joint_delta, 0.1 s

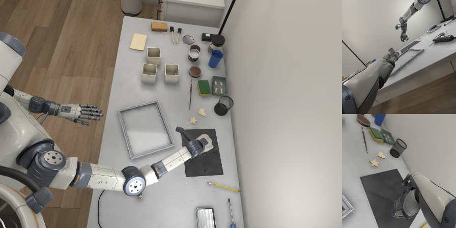R joints 46 40 -22 50 48 -54 -8, 585 -415 840, 2 -1 -100, 100 -9 2, 24, tips 16 20 106, 16 74 107, 6 43 74, -10 41 66, -22 39 60. L joints -27 54 -39 133 -31 -15 57, 250 44 817, 29 -39 -87, -67 56 -48, 29, tips 55 -104 74, 27 -143 97, 5 -154 102, -17 -145 97, -40 -123 85. Torso joints 573. Camera 158 -465 1821, 40 24 -88, 71 -69 14

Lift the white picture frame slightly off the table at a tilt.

R424530510627474484594496t501503500i501495499m500501500r500500499l501501498 L514456474463487505481501t500500500i500500499m500501499r500501501l500500500
